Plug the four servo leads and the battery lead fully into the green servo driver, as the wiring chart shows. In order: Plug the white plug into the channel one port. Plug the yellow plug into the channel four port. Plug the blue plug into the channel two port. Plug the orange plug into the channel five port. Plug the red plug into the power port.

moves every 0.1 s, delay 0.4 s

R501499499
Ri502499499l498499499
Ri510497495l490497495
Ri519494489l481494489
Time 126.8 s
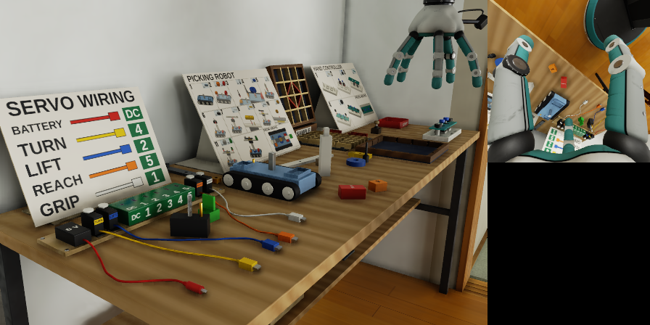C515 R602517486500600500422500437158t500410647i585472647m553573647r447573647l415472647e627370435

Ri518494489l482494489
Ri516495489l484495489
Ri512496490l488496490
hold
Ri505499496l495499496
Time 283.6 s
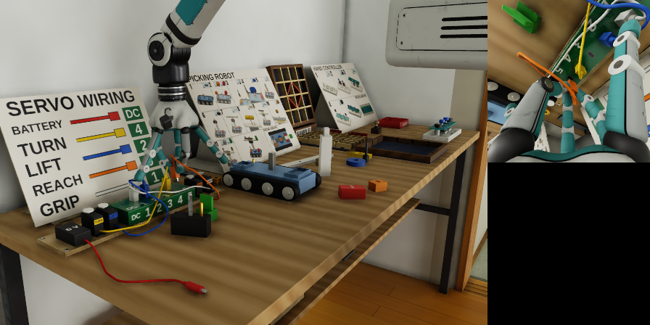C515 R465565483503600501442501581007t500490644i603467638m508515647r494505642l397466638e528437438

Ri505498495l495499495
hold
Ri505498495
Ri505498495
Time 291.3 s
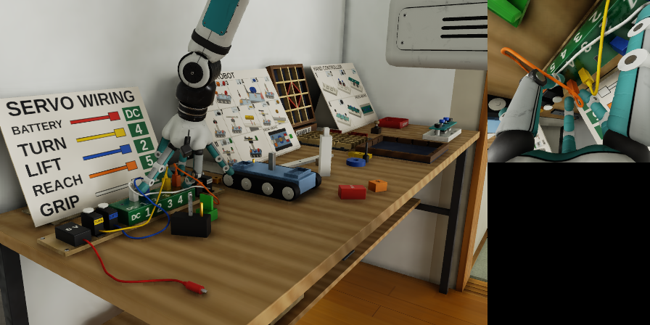C515 R467570482479595523439468573036t500472647i615463627m515521647r486520646l388464630e530427435

R501476502492497492500
R501485501494498495500
R501494500
hold
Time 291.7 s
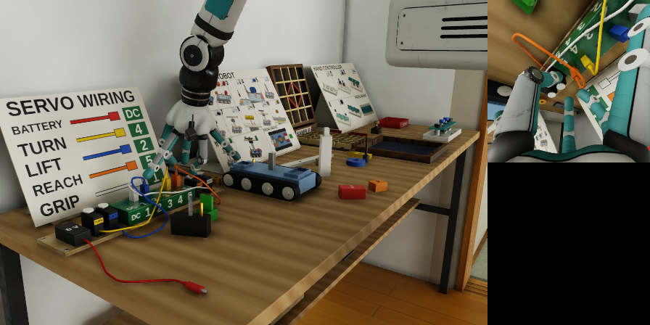C515 R469562485482596520437473573036t500473646i615463627m515521647r486520646l383462625e533422435

hold
hold
Rt500497502m502503502r498502502
Rt500481506i502499497m511515506r488515506l502500501
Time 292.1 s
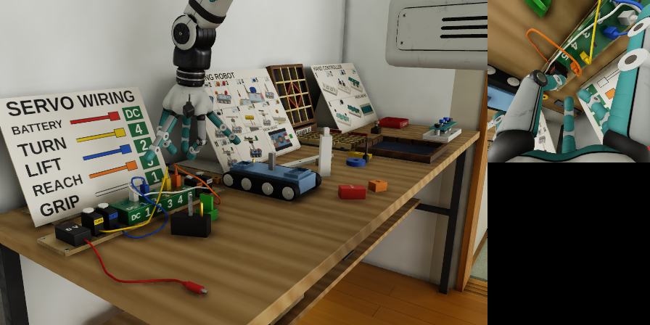C515 R470556485488599511433484573033t500477646i615463627m515521646r486520646l382462624e535421436

Rt500461506i501499499m520528507r477531506l503501503
Rt500446501i498500502m527538503r473537503l504501504
Rt500452495m524533498r472538496l503501503
Rt500472495m517523495r481527494
Rt500485496m512516494r488517494
Rt500494498
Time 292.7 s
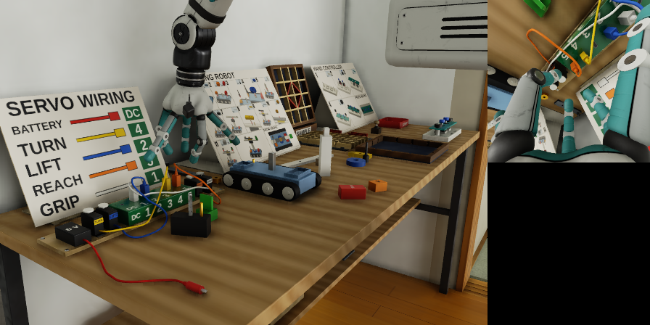C515 R470556485488599511433484573065t500460652i615463627m524533652r477532652l384462626e535421436

Rt500495498
hold
R502495495500497500500t500504500m499498500r502497500
R503489485500492499500t500509500m496495500r504494500
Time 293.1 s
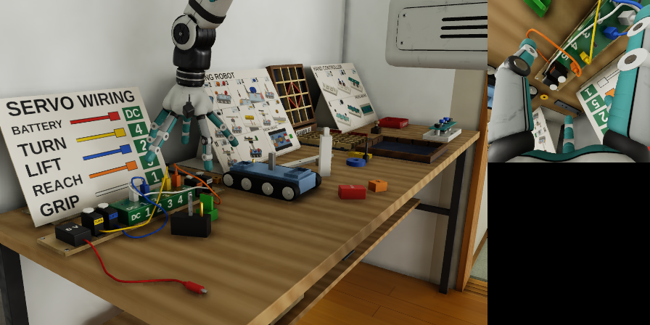C515 R470556485488599511433484573151t500415648i614463628m547565650r451568649l387463629e535421436

R505482473500485499500t500512500m494492500r506492500
R506476463499480498500t500511500m494492500r506492500
R507473455498476498500t500508500m494492500r506492500
R508476450498473498500t500506500m494492500r506491500
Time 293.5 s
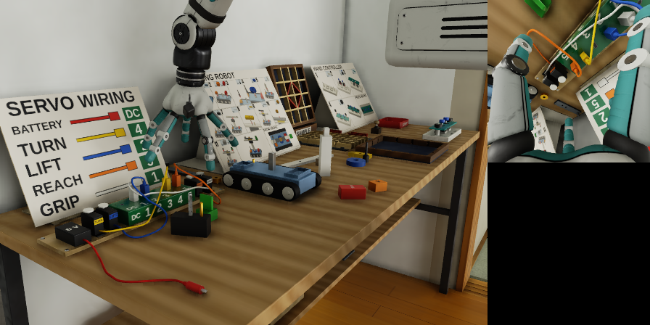C515 R470556484488599511432484572158t500410646i614463628m552572647r448572647l387463629e535420436

R508485446499470497500t500505500m494492500r506491500
R508497443500469497500t500505500m494492500r506491500
R509506441500468497500t500506500m494492500r506491500
R509511441499468497500t500507500m494492500r507491500
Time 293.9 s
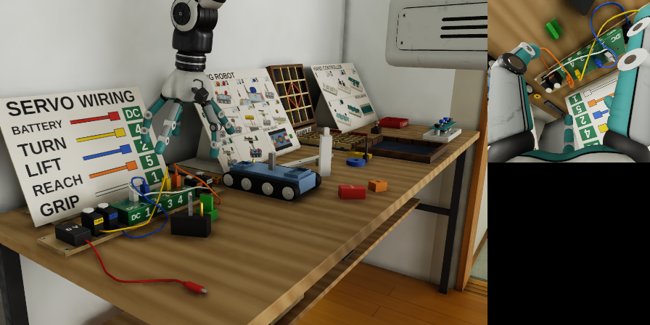C515 R471548472488599508418486555140t500423647i614463628m546563647r454563647l387463629e537409428

R509512441499468496500t500508500m494492500r507491500
R508512440500468497500t500508500m494491500r507491500
R508515442500469497500t500508500m494491500r507491500
R509521445500471497500t500508500m493491500r507490498
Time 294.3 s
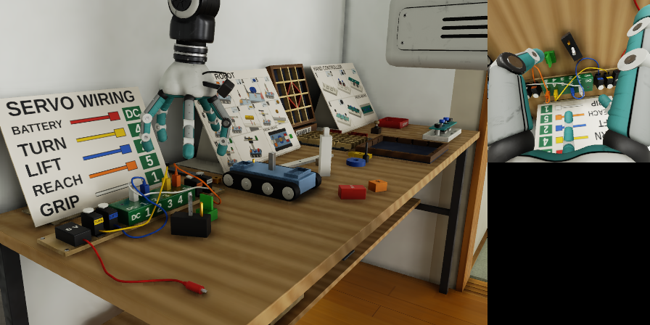C515 R475545445490599502401490508117t500430647i614463628m538553647r462552647l387463629e538402417

R508529450500473498500t500508500m493490497r507490494
R507537454501475499500t500509500m493490492r507490490
R506539460501478499500t500510500m493490489r506491489
R506537464501481499500t500511497m494491488r506492491
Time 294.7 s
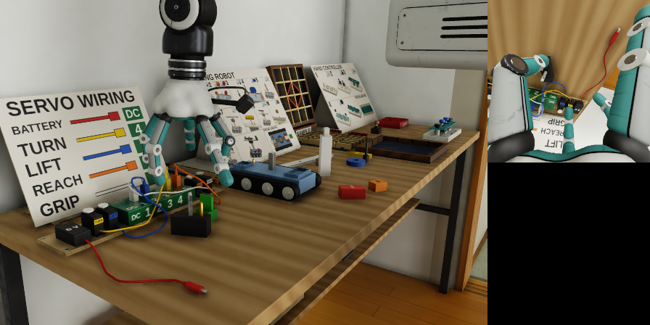C515 R477550423494600499406494467097t500439647i614463628m532544647r469543647l387463629e534402407

R506530470500484499500t500511493m494492492r506492495
R504523477500488500500t500512490m494492496r506491498
R503514486500492500500t500511489m493491499r504495499
R502505494t500511492m497496500r503495500
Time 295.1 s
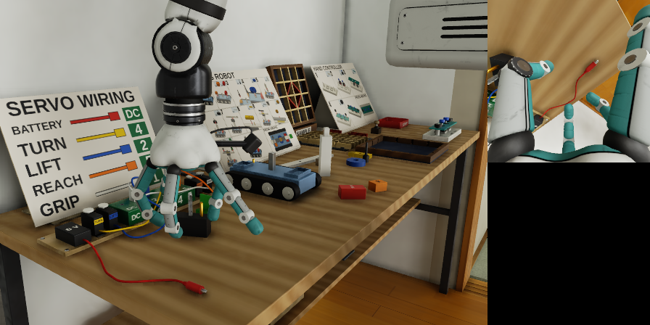C515 R480564402498600499426498433070t500449647i614463628m524532643r478530640l387463629e525411396

Rt500509495m497496499r503496499
Rt500507498m498497499
Rt500506500r502498500
Rt500505500m498498500r501499500
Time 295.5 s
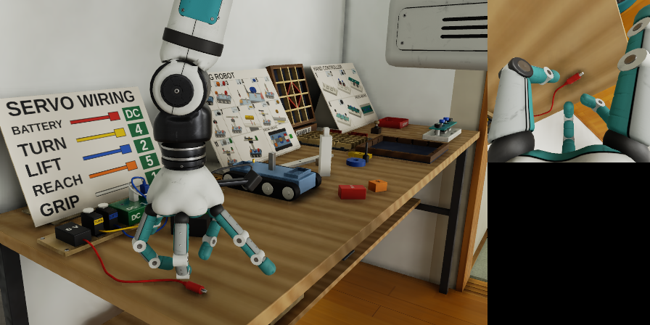C515 R482576390500600500443500418041t500465637i614463628m516521633r485520633l387463629e520419390

Rm500501500
Rt500503498i498501502m498498499r502497498l501500502
Rt500501500i499500501m500499500r500499500l499500500
Rt500501499m499499499r501499499l500500501
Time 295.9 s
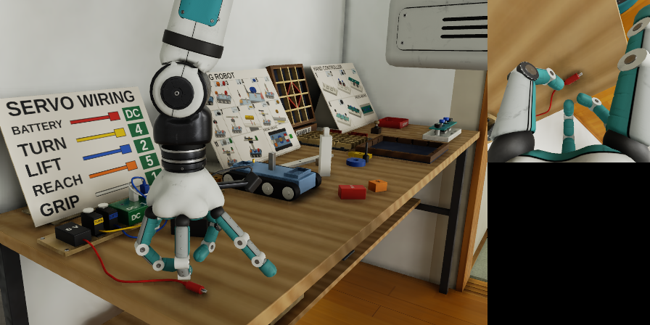C515 R482577390500600500443500418028t500475633i614463628m512517632r488516632l387463629e520419390

Rt500504498i498501502m498497498r502497498l503501502
R502503500t500500501i500500499m500500501r500501500l501500500
R505510499500501500500t500502499i499501501m499498499r501499499l501500500
R506514498t500499502i502500498m501501502r498502502
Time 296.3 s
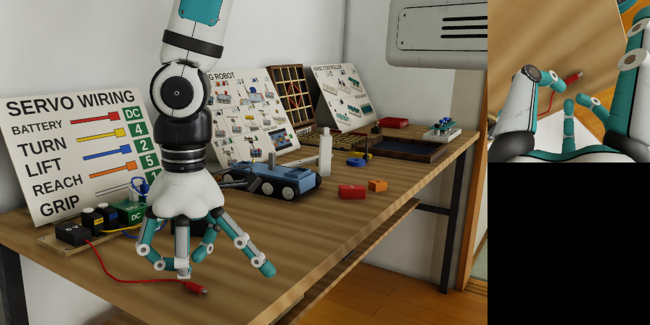C515 R482577390500600500443500418023t500479632i612463630m511516632r489515632l387463629e520419390

R504512498m501501501l498499498
R503509499
R502507500l498499498
R502507500
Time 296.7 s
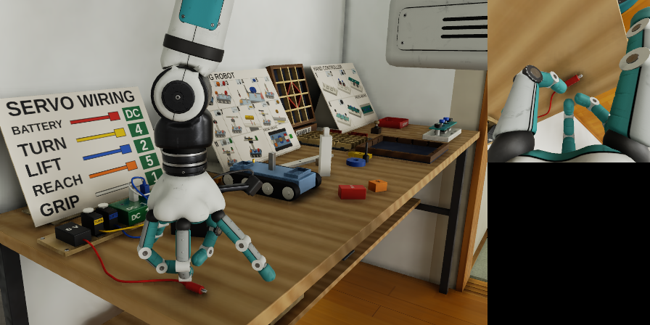C515 R482579390500600500443500418021t500481632i611464630m511515632r490514631l392465633e519421390

R501507500
R501505500
R501502500l496499497
Rl495499496
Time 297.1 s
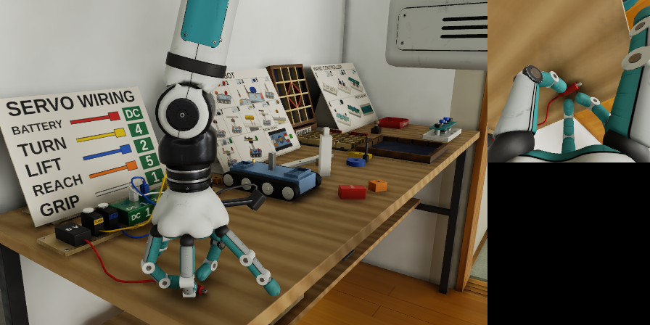C515 R483583389500600500443500418023t500480633i613464629m511515633r488515633l393465634e517424389

hold
Rr500501500l495499496
Rt500504500m498497500r502497500l497499497
Rt500505500m497496500r503496500l498500498
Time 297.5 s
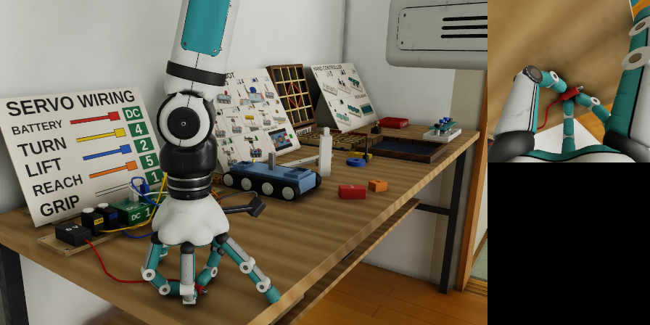C515 R483586389500600500443500418023t500480633i613464629m511516633r488515633l393465634e517426389

Rt500505500
Rt500505500m497496500r503496500
Rt500505500m497496500r503496500
Rt500499500m499500500r501500500
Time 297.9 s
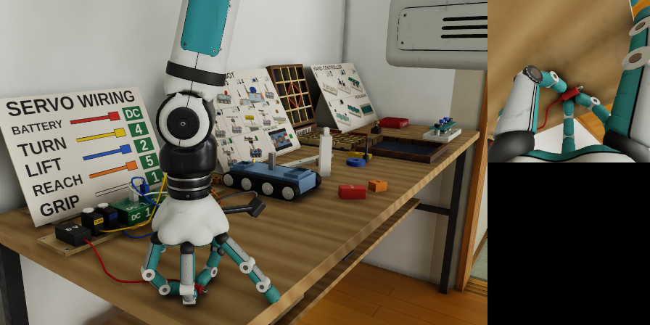C515 R483586389500600500443500418022t500481633i613464629m511515633r489515632l388463630e517426389

Rt500501498i498500502m499499498r501499498l502500502
Rt500503497i494501505m499498497r502498497l506501505
Rr501498498
Ri494502505m499498499l506502505
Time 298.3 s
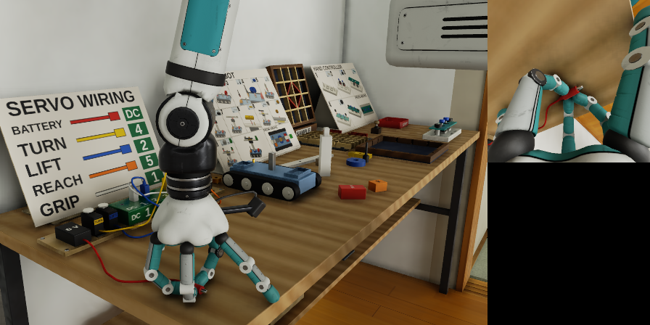C515 R483586389500600500443500418011t500487633i613464629m508511633r492511633l387464629e517426389

Ri494502505l506502505
Ri494502505l506502505
Ri494502505l506502505
R500494501
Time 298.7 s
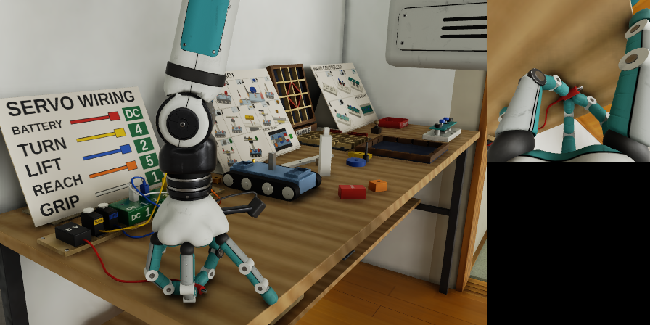C515 R483586389500600500443500418011t500487632i609464632m508511632r492511632l391464632e517427389

R498484502i494502505l506502505
R494474505499501501500i494502504l506502504
R490466509
R486459513499500501500i499500501l501501501
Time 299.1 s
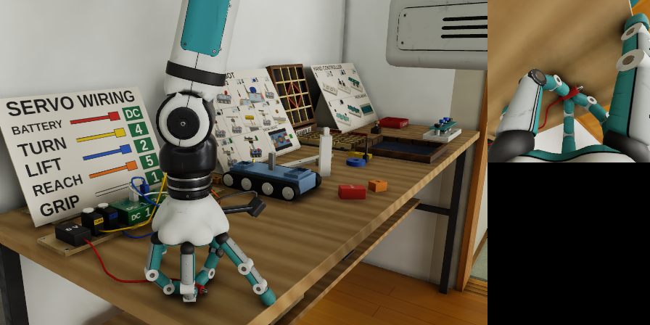C515 R483586389500600500443500418011t500487632i607465634m508511632r492511632l393465634e517426389

R483451517498500501500i498501501m499497498l503501502
R478450521497501502500
R473455525497501502500i499501501r500497499l501500500
R467468530497500502500i498501501l501500500
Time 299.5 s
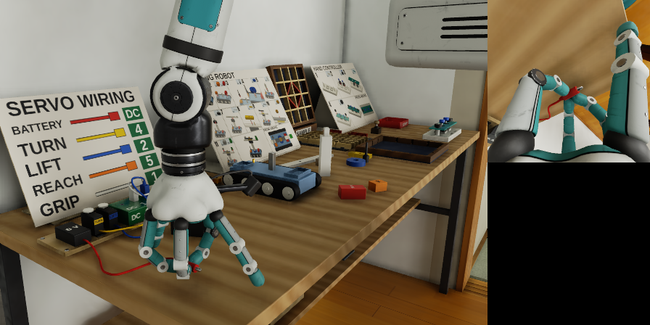C515 R481576391499600499442499419011t500487632i599468640m508511632r492511632l400467640e520419391

R460483536497500502500
R456495540496501503500i499500500l503501502
R454499542496501503500i499500500l504501502
R457503540497501503500i498501501m500498499
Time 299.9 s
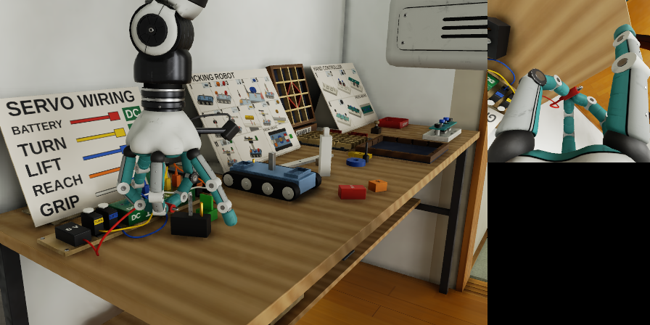C515 R471557400497600496441495419011t500487632i598468641m508511632r492511632l403468641e527408397

R462511535497501503500
R472523527497501504500
R484536516497501504500
R493538508497501503500
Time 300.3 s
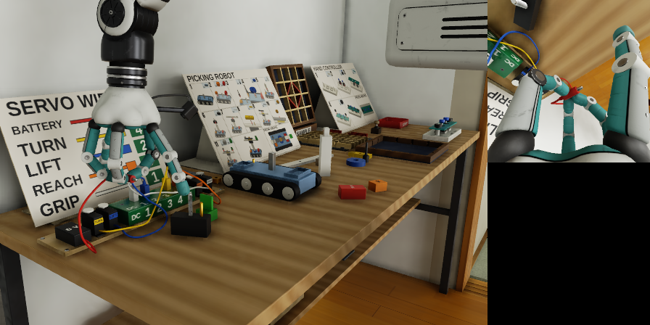C515 R452552416494599490441488420011t500487632i596469641m508511632r492511632l404469642e524415407

R497532504498501502500
R499521502499501502500
R501509500
hold
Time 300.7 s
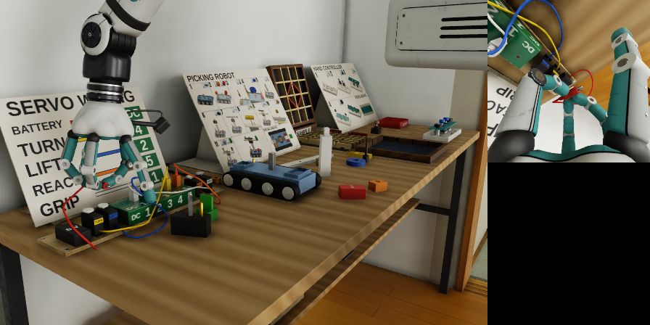C515 R439562428490598485441482422011t500487632i594470643m508511632r492511632l407469643e519432414

hold
hold
hold
R501502500
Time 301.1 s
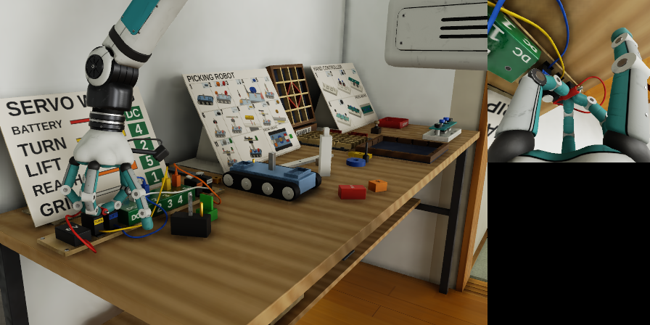C515 R438572429488598483440479423011t500487632i594470643m508511632r492511632l407469643e517441416

R501505499500499500500
R501506499
R501505500500499501500
R502505500
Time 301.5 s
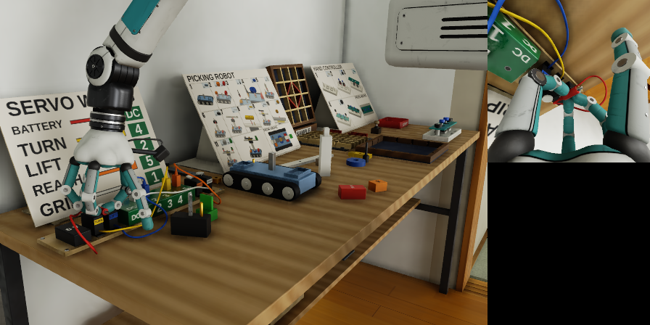C515 R438572429487598483440479423011t500487632i594470643m508511632r492511632l407469643e517440416

R502505499
R501504498
R501504499
R500503499i499500500m499498499r502498499
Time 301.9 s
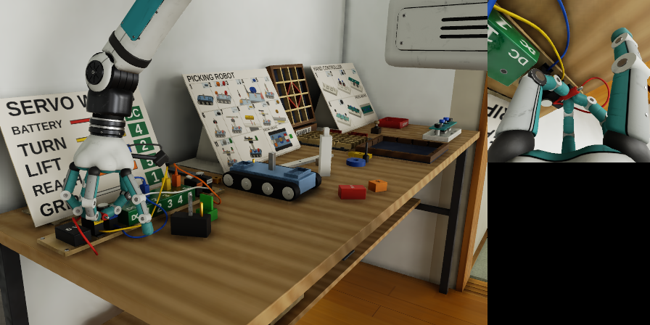C515 R438575429488598483441479422011t500487632i594470643m508511632r492511632l407469643e516443416

R500502500
R501502500
R501502500
R500502500
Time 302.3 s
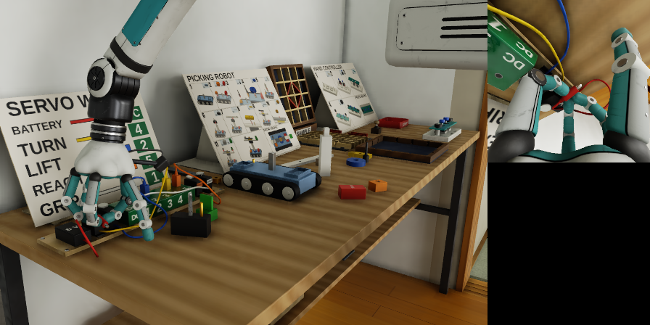C515 R438577429487598483442479422011t500487632i594470643m508511632r492511632l407469643e516444416

R499501500
R500500500
hold
R501499500
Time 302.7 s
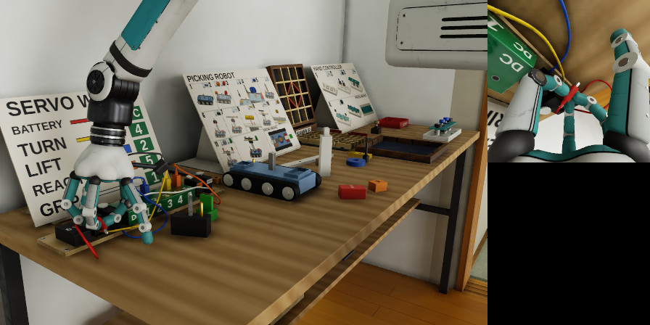C515 R438578429487598483441479422010t500487632i593470643m508511632r493511632l407469643e516446416

hold
hold
R504497498
R506494497
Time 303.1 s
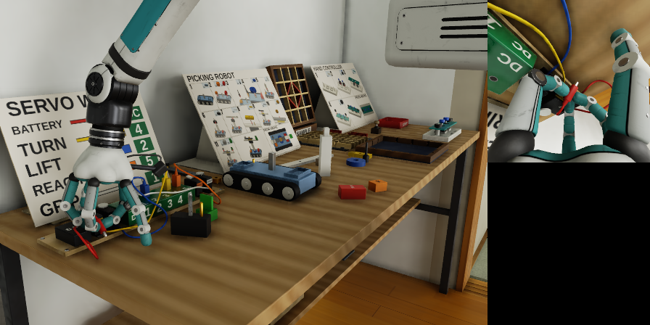C515 R437579429487598483441479422010t500487632i593470643m508511632r493511632l407469643e516447416

R505487497t500502499
R504480498i502499499l499500499
R503468502500502500500l498500499
R505459506501504499500
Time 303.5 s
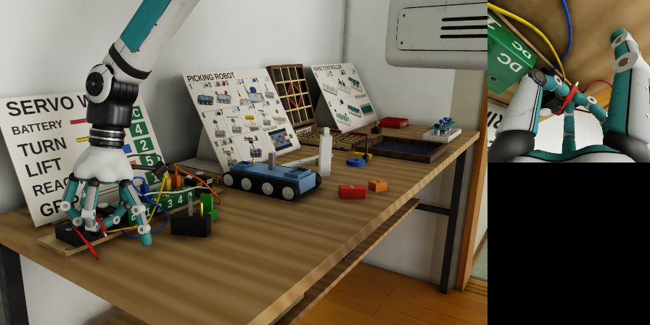C515 R437579428487598483441479422010t500487632i593470643m508511632r493511632l407469643e516446416

R506454512501509498500
R507458515501517498500
R507472515501528496500t500503498m498497498l501500500
R506487513501537495500i499500501l501500501
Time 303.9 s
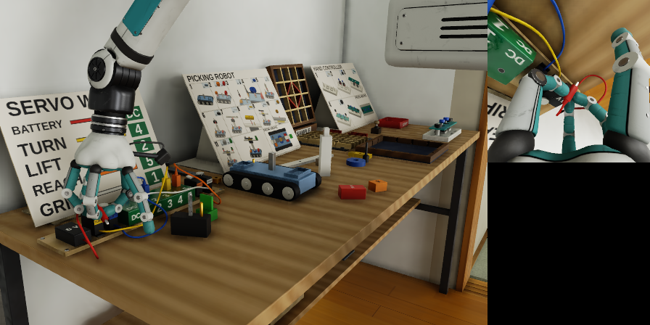C515 R439571428487598483441479422010t500487632i594469642m508511632r493511632l406469642e517438416

R505496511502542494500l501500501
R504498510502543494500
R504499509502543494500
R505499510502543494500
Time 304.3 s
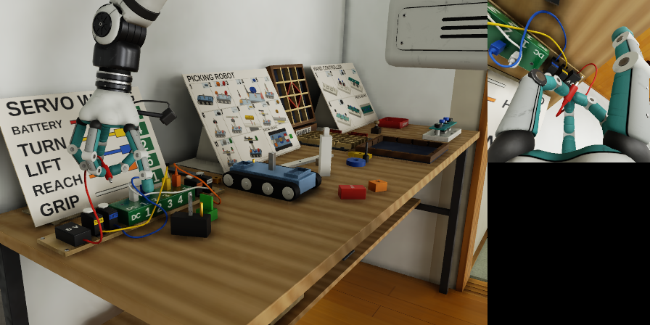C515 R441555433486598487427481435010t500487632i595469642m508511632r493511632l405469642e522425416

R505500510502543494500
R505503512502542494500
R506513513502535495500
R507526514501524497500
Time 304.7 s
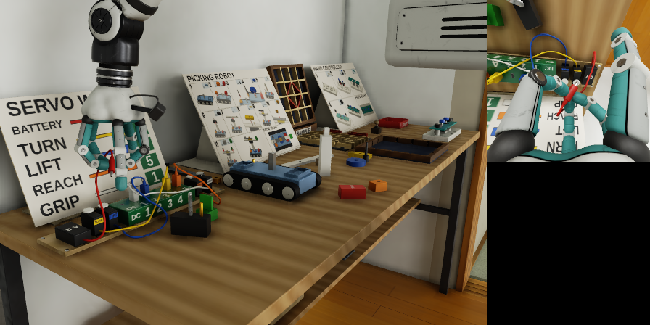C515 R443554439491600498400491496010t500487632i594469643m508511632r493511632l405469643e522424415

R506531513500514499500
R505528511500508500500
R504518507
R503508503500501500500
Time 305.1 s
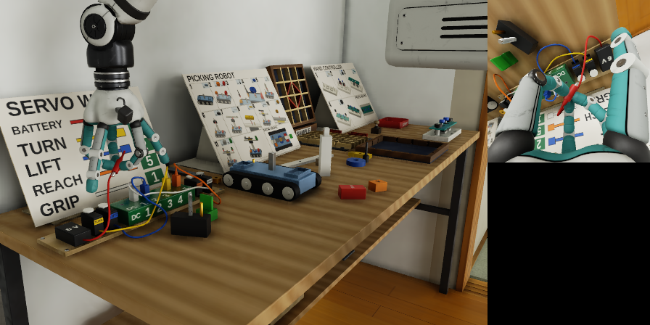C515 R445557444500600503415498552010t500487632i594469643m508511632r493511632l406469643e520430416

hold
hold
R501503498500498500500
R499507496500495500500
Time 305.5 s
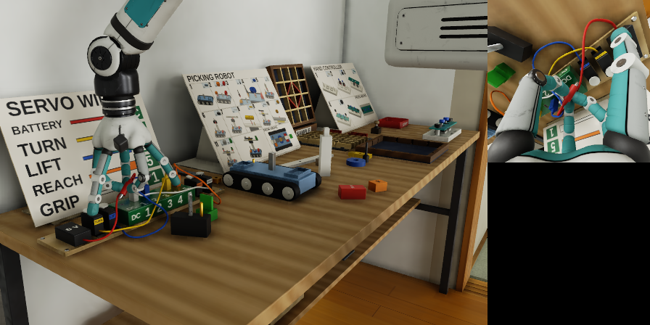C515 R446568448502600503423500564010t500487632i594469643m508511632r493511632l406469643e518439419

R499509495500495500500
R499508496500495500500
R498505496
R498502496
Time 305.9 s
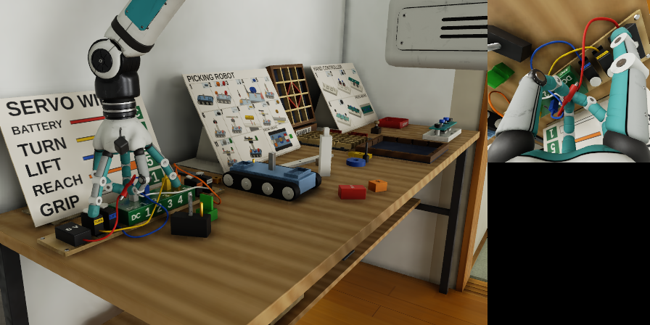C515 R446569449502600503423500564010t500487632i594469643m508511632r493511632l406469643e518440419

R498498496
R499496496
R498495496
R498496496
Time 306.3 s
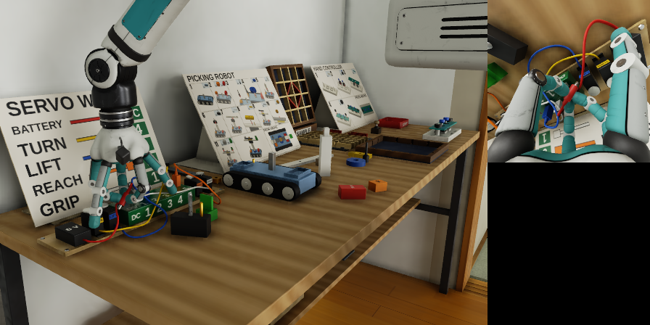C515 R445573447503600503419500558010t500487632i594469643m508511632r493511632l406469643e517444418

R498496496t500502499m499497498
R498497495i502500499m499498498l498500499
R498497495i503499498r501499499l497499498
R498498495i504499498
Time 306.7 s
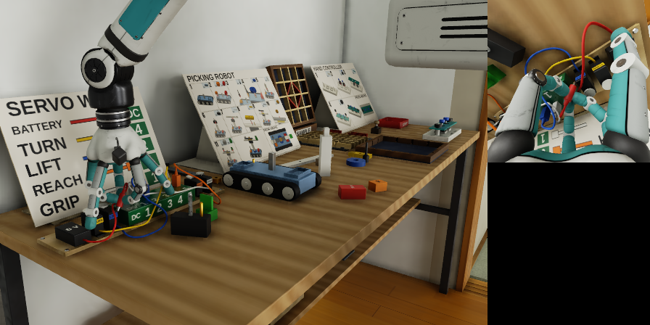C515 R444572445502600503419500558010t500487632i594469643m507511633r493510632l406469643e517444418

R498498496i503499498l497499498
R498499496
hold
hold
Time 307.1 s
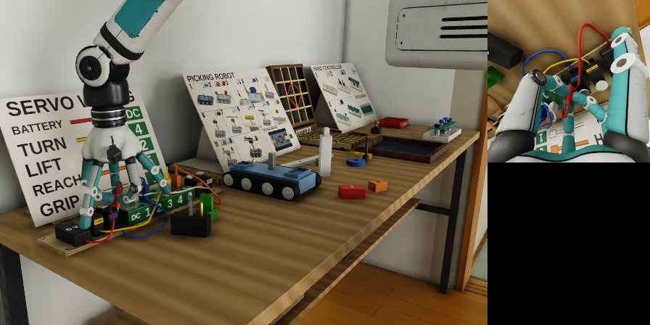C515 R443572443502600503419500558009t500488632i595469642m507510632r493510632l405469642e516444416

Rm499499499
hold
Rt500503498i502499499m498498498r501498498l498499499
R503496501t500507496m496495496r504495496
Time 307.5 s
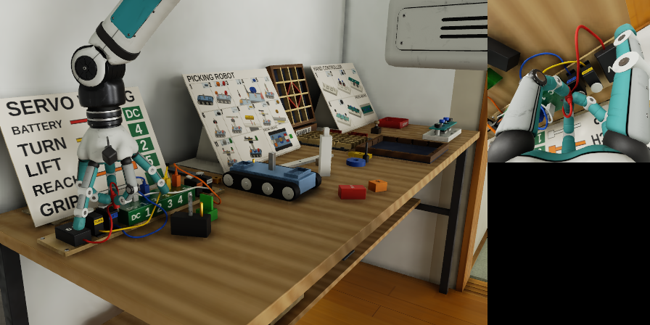C515 R442571442502600503419500558009t500488632i598468641m507510632r493510632l402468641e516444416

R504493503t500511492i499501501m494491493r506491493l501500501
R503487504t500512491i496501502m493491492r507490492l503501502
R503484506499500501500t500512490i495502503m493491492r507490491
R502485515498500504500i495502503m493490491l503501502
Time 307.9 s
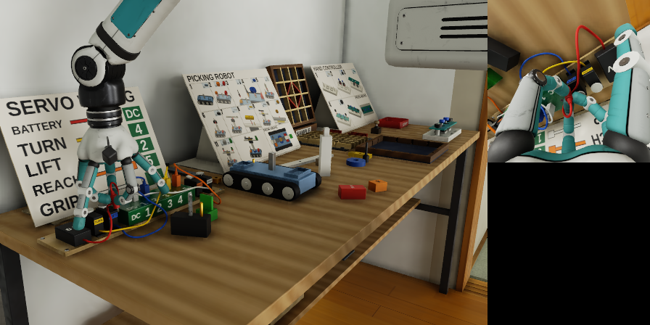C515 R442571442502600503419500558009t500488632i599468640m507510632r493510632l401468640e516444416

R501489523498499506500t500513489i495502503r508490491l503501502
R501496521498499505500
R500501513499500504500i497501501m492490491
R501508506t500514488i498501501r508489490
